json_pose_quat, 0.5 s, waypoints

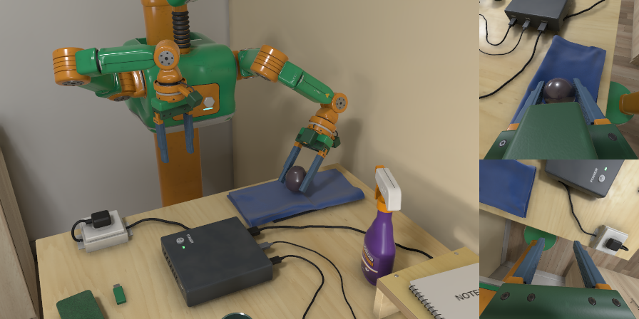R 313 -110 907, 1 1 -100, 26 -97 -1, 56. L 379 159 790, 26 -64 -73, -93 -38 -1, 55. Camera 1252 -361 1420, -80 35 -49, 41 91 -2
{"right": {"position": [0.313, -0.110, 0.907], "rotation": [0.005, -0.991, -0.131, -0.004], "gripper": 0.056}, "left": {"position": [0.379, 0.159, 0.790], "rotation": [0.205, 0.770, -0.520, 0.309], "gripper": 0.055}}

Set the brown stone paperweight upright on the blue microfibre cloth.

{"right": {"position": [0.313, -0.109, 0.907]}, "left": {"position": [0.378, 0.159, 0.785], "rotation": [0.205, 0.768, -0.522, 0.308], "gripper": 0.045}}
